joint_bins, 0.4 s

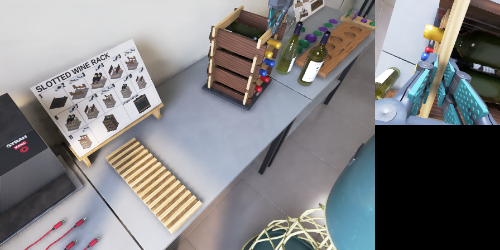R joints 134 66 42 108 -76 -79 -64, 674 -458 1178, 1 1 -100, 99 12 1, 11. Torso joints 796. Base. Camera 276 491 1708, 43 -46 -77, -73 -68 0

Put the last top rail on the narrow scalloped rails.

126 129 126 130 125 133 129 1 128 128 128 128
